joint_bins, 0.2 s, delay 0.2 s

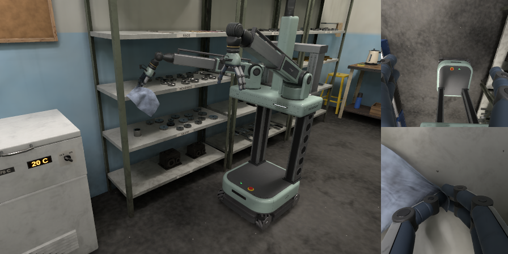R joints 34 98 268 0 -64 70, 724 -633 1007, 46 -32 -83, -30 -93 19, 0, tips 0 -5 146, 12 4 148, -12 3 147. L joints 0 114 276 0 -114 90, 683 170 1163, 0 0 -100, 0 -100 0, 126, tips 0 75 145, 12 -74 147, -12 -74 147. Torso joints 610. Camera 1621 976 1442, -60 -70 -38, -77 64 2

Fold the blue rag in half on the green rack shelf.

128 128 128 128 128 128 0 128 128 128 128 128 128 128 128 128 128 128 128 128 128 128 255 128 128 128 128 128 128 128 128 128 128
